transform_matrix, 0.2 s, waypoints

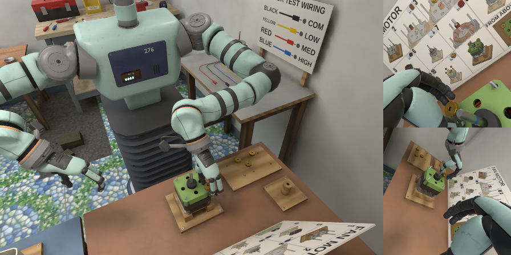R 423 -254 212, 0 0 -100, 51 86 0, 65, tips 12 1 104, 20 78 105, 5 79 105. L 509 30 123, 0 0 -100, -98 -19 0, 26, tips 12 -20 104, 20 -59 106, 5 -59 105. Base. Camera 833 -146 664, -69 30 -66, 43 90 -5
right matrix: -0.863 0.505 -0.001 0.423 0.505 0.863 0.001 -0.254 0.002 0.000 -1.000 0.212; gripper: 0.065; thumb: 0.012 0.001 0.104; index: 0.020 0.078 0.105; middle: 0.005 0.079 0.105
left matrix: 0.191 -0.982 0.002 0.509 -0.982 -0.191 -0.003 0.030 0.003 -0.002 -1.000 0.123; gripper: 0.026; thumb: 0.012 -0.020 0.104; index: 0.020 -0.059 0.106; middle: 0.005 -0.059 0.105
base: 0.000 0.000 0.000

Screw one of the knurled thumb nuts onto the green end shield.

right matrix: -0.863 0.505 -0.001 0.423 0.505 0.863 0.001 -0.253 0.001 0.000 -1.000 0.212; index: 0.020 0.079 0.105; middle: 0.005 0.078 0.105
left matrix: 0.188 -0.982 0.002 0.509 -0.982 -0.188 0.002 0.030 -0.002 -0.002 -1.000 0.124; gripper: 0.027; thumb: 0.013 -0.021 0.105; index: 0.020 -0.058 0.106; middle: 0.005 -0.057 0.105
base: 0.000 0.000 -0.001
